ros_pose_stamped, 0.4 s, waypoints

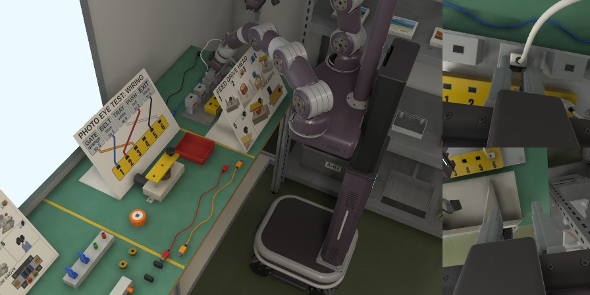R 473 -278 312, 7 -1 -100, -1 -100 1, 40. L 589 -114 100, 42 0 -91, -1 -100 0, 17. Base. Camera -205 1380 1456, 30 -61 -73, -89 -45 1
right_pose: {position: {x: 0.4731, y: -0.2776, z: 0.3123}, orientation: {x: 0.999, y: -0.002, z: 0.034, w: 0.003}}
right_gripper: {position: 0.0400}
left_pose: {position: {x: 0.5885, y: -0.1138, z: 0.0998}, orientation: {x: -0.977, y: 0.004, z: -0.214, w: 0.001}}
left_gripper: {position: 0.0170}
base: {forward: 0.0000, left: 0.0000, turn_left: 0.000}

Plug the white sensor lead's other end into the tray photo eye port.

right_pose: {position: {x: 0.4742, y: -0.2781, z: 0.3117}, orientation: {x: 0.999, y: -0.003, z: 0.033, w: 0.003}}
left_pose: {position: {x: 0.5875, y: -0.1119, z: 0.0915}, orientation: {x: -0.974, y: 0.002, z: -0.226, w: 0.004}}
left_gripper: {position: 0.0002}
base: {forward: 0.0003, left: 0.0000, turn_left: 0.000}
